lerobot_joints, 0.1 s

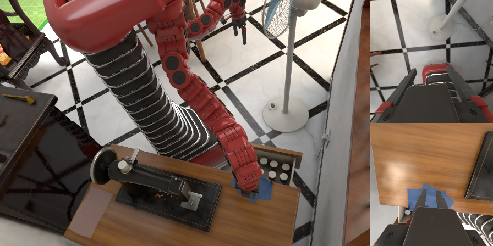R joints 118 18 -19 13 -25 -37 38, 75 -712 788, -2 2 -100, -74 67 3, 24. L joints 0 7 -30 27 -68 -39 -17, 500 61 774, 0 0 -100, 0 -100 0, 80. Torso joints 655. Camera -41 -1014 1811, 3 58 -81, 88 -40 -26
{"right_j1.pos": 117.9, "right_j2.pos": 17.8, "right_j3.pos": -19.3, "right_j4.pos": 13.1, "right_j5.pos": -24.8, "right_j6.pos": -37.2, "right_j7.pos": 37.9, "right_grip.pos": 30, "left_j1.pos": 0.3, "left_j2.pos": 6.7, "left_j3.pos": -30.4, "left_j4.pos": 26.7, "left_j5.pos": -67.6, "left_j6.pos": -39.2, "left_j7.pos": -16.8, "left_grip.pos": 100, "t1.pos": 655.1}

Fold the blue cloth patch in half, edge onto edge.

{"right_j1.pos": 118.4, "right_j2.pos": 17.4, "right_j3.pos": -18.9, "right_j4.pos": 13.4, "right_j5.pos": -23.6, "right_j6.pos": -36.8, "right_j7.pos": 39.1, "right_grip.pos": 30, "left_j1.pos": 0.3, "left_j2.pos": 6.7, "left_j3.pos": -30.4, "left_j4.pos": 26.7, "left_j5.pos": -67.6, "left_j6.pos": -39.2, "left_j7.pos": -16.8, "left_grip.pos": 100, "t1.pos": 655.1}
